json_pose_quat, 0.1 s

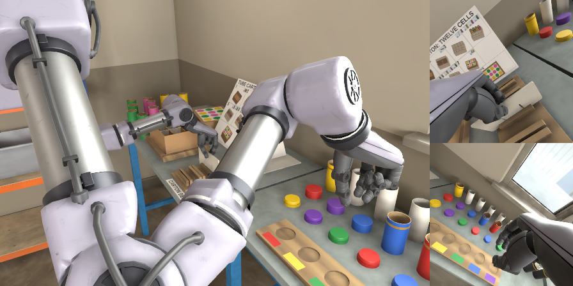R 438 -381 1073, 1 1 -100, 100 -1 1, 21, tips 15 29 124, 22 65 125, 5 65 125, -11 40 66, -27 37 60. L 482 280 864, 0 0 -100, -100 0 0, 0, tips 15 -41 124, 21 -54 125, 5 -54 125, -11 -40 63, -27 -38 56. Base. Camera 36 -685 1374, 40 82 -40, 89 -46 -4
{"right": {"position": [0.438, -0.381, 1.073], "rotation": [0.000, -0.709, -0.705, -0.004], "gripper": 0.021, "thumb": [0.015, 0.029, 0.124], "index": [0.022, 0.065, 0.125], "middle": [0.005, 0.065, 0.125], "ring": [-0.011, 0.040, 0.066], "little": [-0.027, 0.037, 0.060]}, "left": {"position": [0.482, 0.280, 0.864], "rotation": [0.001, 0.708, -0.706, 0.000], "gripper": 0.000, "thumb": [0.015, -0.041, 0.124], "index": [0.021, -0.054, 0.125], "middle": [0.005, -0.054, 0.125], "ring": [-0.011, -0.040, 0.063], "little": [-0.027, -0.038, 0.056]}, "base": [0.000, 0.000, 0.000]}

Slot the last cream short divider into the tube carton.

{"right": {"position": [0.438, -0.381, 1.074], "little": [-0.027, 0.038, 0.059]}, "left": {"position": [0.482, 0.283, 0.898], "thumb": [0.017, -0.055, 0.119], "index": [0.021, -0.048, 0.123], "middle": [0.005, -0.046, 0.121], "ring": [-0.011, -0.040, 0.060], "little": [-0.027, -0.038, 0.055]}}
